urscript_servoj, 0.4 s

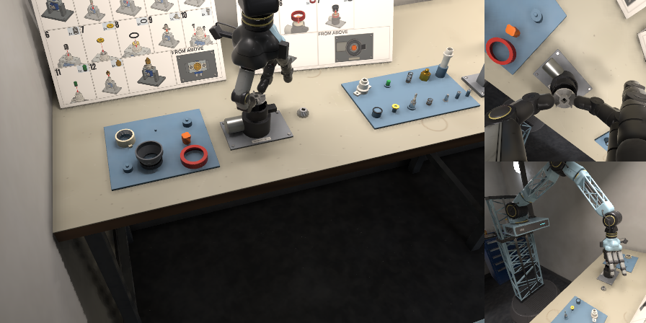R joints -21 55 -15 88 18 39 45, 799 147 97, 2 -2 -100, 69 -72 2, 31, tips 0 -30 158, 30 111 168, 0 25 160, -30 100 174. Torso joints 655. Base. Camera 87 403 693, 66 -20 -73, -30 -95 0
servoj([-0.3746, 0.9539, -0.2586, 1.5304, 0.3067, 0.6829, 0.7878])
rq_move(202)
set_thumb([0.000, -0.030, 0.158])
set_index([0.030, 0.111, 0.168])
set_middle([0.000, 0.025, 0.160])
set_ring([-0.030, 0.100, 0.174])
set_torso([0.655])
set_base([0.000, 0.000, 0.0000])

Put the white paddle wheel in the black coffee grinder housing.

servoj([-0.3684, 0.9662, -0.2528, 1.5255, 0.3107, 0.6760, 0.7832])
rq_move(227)
set_thumb([0.000, -0.027, 0.157])
set_middle([0.000, 0.020, 0.158])
